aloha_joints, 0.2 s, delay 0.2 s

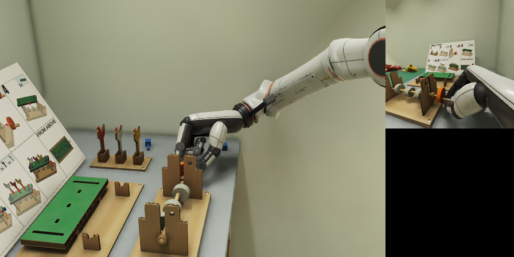R joints 48 20 104 44 94 -106, 569 -176 45, 16 71 -69, 94 10 32, 0, tips 22 52 177, 23 78 178, 9 64 89, -15 61 79, -31 59 72. Torso joints 257. Base. Camera 301 630 534, 27 -87 -41, -96 -29 -1
[0.836, 0.350, 1.813, 0.772, 1.644, -1.854, 0.00, 0.022, 0.052, 0.177, 0.023, 0.078, 0.178, 0.009, 0.064, 0.089, -0.015, 0.061, 0.079, -0.031, 0.059, 0.072, 0.257, 0.000, 0.000, 0.000]

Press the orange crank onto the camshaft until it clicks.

[0.833, 0.346, 1.830, 0.780, 1.632, -1.862, 0.00, 0.024, 0.061, 0.174, 0.024, 0.070, 0.175, 0.009, 0.064, 0.088, -0.014, 0.060, 0.079, -0.030, 0.058, 0.073, 0.257, 0.000, 0.000, 0.000]
